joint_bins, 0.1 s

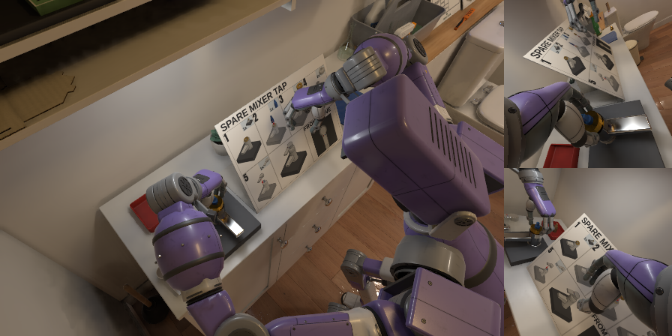R joints 147 58 -70 129 88 -95 63, 447 -157 215, 0 0 -100, 99 14 0, 38, tips 15 20 125, 24 73 125, 6 73 126, -10 41 66. L joints 131 39 -79 79 117 -77 -46, 581 103 120, 0 0 -100, -7 100 0, 42, tips 15 -18 124, 24 -76 125, 7 -75 125, -10 -43 55. Torso joints 254. Camera 308 401 825, 27 -51 -82, -89 -45 -2

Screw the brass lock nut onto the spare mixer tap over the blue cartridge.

128 128 128 128 128 128 128 101 128 128 128 128 128 128 128 128 128 128 128 128 133 136 122 148 107 145 177 135 128 128 128 128 128 128 128 128 128 128 128 129 128
